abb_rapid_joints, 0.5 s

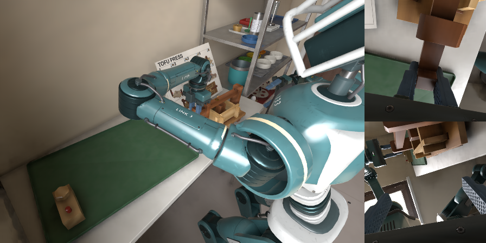R joints 139 117 -142 117 -41 75 -173, 306 -287 960, 15 94 -32, -2 -32 -95, 110. L joints 103 30 -98 107 -80 86 -9, 412 83 956, 0 1 -100, -100 -8 0, 24. Torso joints 349. Base. Camera -54 525 1448, 59 -48 -64, -61 -79 3
T_ROB_R: MoveAbsJ [139.3,117.4,-142.4,117.0,-41.4,74.5,-172.5], vmax, fine, tool0;
T_ROB_R: g_MoveTo 110.0;
T_ROB_L: MoveAbsJ [103.3,30.0,-98.2,107.5,-79.6,85.7,-9.4], vmax, fine, tool0;
T_ROB_L: g_MoveTo 23.5;
Set_torso [349.2];
Set_base [0.0,0.0,0.0];

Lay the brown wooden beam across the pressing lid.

T_ROB_R: MoveAbsJ [139.3,117.4,-142.5,116.9,-41.3,74.5,-172.5], vmax, fine, tool0;
T_ROB_L: MoveAbsJ [103.0,28.3,-97.9,106.4,-79.5,85.4,-8.6], vmax, fine, tool0;
T_ROB_L: g_MoveTo 0.3;
Set_base [-0.2,0.1,0.0];
